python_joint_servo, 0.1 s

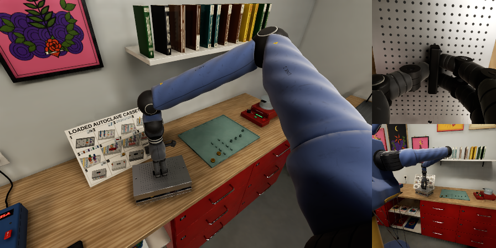R joints 105 34 -119 115 -66 5 -3, 666 -151 103, -4 0 -100, -99 15 4, 8, tips 0 -16 176, 15 14 178, -15 14 177. Torso joints 783. Base. Camera 138 -43 755, 73 -34 -59, -42 -91 0
arm.servo_j([1.829, 0.585, -2.081, 2.000, -1.161, 0.087, -0.053])
arm.gripper.move(0.008)
arm.move_thumb(0.000, -0.016, 0.176)
arm.move_index(0.015, 0.014, 0.178)
arm.move_middle(-0.015, 0.014, 0.177)
torso.move(0.783)
base.move(0.000, 0.000, 0.000)

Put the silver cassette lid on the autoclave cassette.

arm.servo_j([1.824, 0.586, -2.082, 2.000, -1.158, 0.081, -0.053])
arm.gripper.move(0.000)
arm.move_thumb(0.000, 0.010, 0.162)
arm.move_index(0.015, -0.006, 0.168)
arm.move_middle(-0.015, -0.005, 0.169)
